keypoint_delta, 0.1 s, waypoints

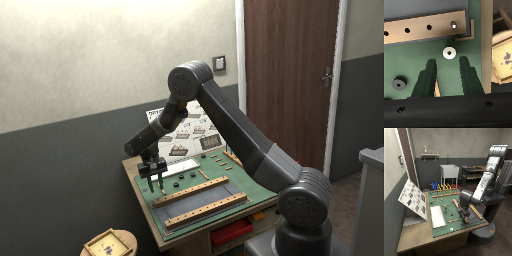R -210 621 931, 2 100 0, -93 2 -36, 30. Base. Camera 690, -4 37 93, 99 10 0

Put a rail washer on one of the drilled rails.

R500524502493502504496500498 B500499500
